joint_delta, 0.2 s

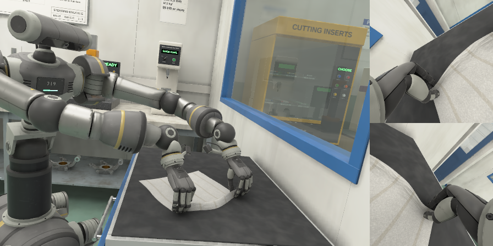R joints 99 -11 -94 49 -135 74 -97, 736 140 15, 2 0 -100, 97 -22 1, 3, tips 12 28 105, 18 43 106, 4 45 106, -10 46 102, -23 46 92. L joints 96 48 -86 62 84 -43 1, 783 345 15, 1 0 -100, -98 22 -1, 6, tips 12 -25 104, 18 -45 106, 3 -44 106, -10 -46 102, -23 -51 92. Torso joints 191. Camera 1139 -380 383, -63 75 -20, 75 65 12

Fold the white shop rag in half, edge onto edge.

R499501497507497503506497t500506500i500495498m500494500r500494500l500494500 L497505499507497504503494t501496500i500507498m500506499r500505500l500506500
